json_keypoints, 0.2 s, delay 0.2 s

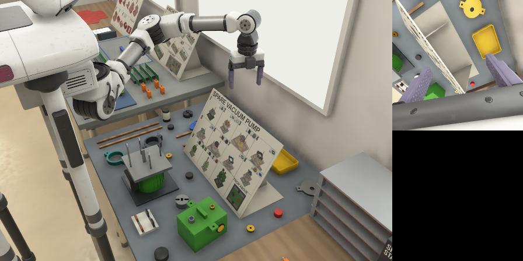R 749 -122 340, -1 0 -100, 94 -33 0, 92. Base. Camera 33 -962 953, 41 69 -60, 84 -53 -3
{"arm": {"points": [749.5, -121.1, 460.1, 696.0, -102.9, 340.3, 801.6, -140.2, 339.9]}, "base": [0.0, 0.0, 0.000]}

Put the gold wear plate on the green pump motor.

{"arm": {"points": [823.2, -89.5, 433.3, 767.1, -84.3, 313.4, 878.6, -95.0, 313.2]}, "base": [-0.1, 0.1, 0.000]}
